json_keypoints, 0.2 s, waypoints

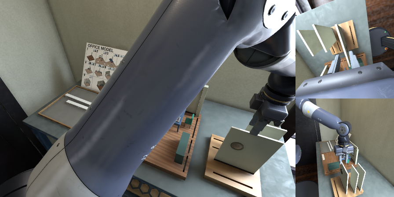R 489 -356 271, 0 0 -100, -100 5 0, 30. Base. Camera 62 -156 660, 71 28 -65, 37 -93 1
{"arm": {"points": [489.0, -356.6, 390.8, 514.0, -357.7, 270.8, 463.7, -355.2, 270.9]}, "base": [0.0, 0.0, 0.000]}

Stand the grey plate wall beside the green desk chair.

{"arm": {"points": [488.0, -354.3, 378.7, 508.9, -355.1, 258.7, 466.6, -353.7, 258.8]}, "base": [0.0, 0.1, 0.000]}
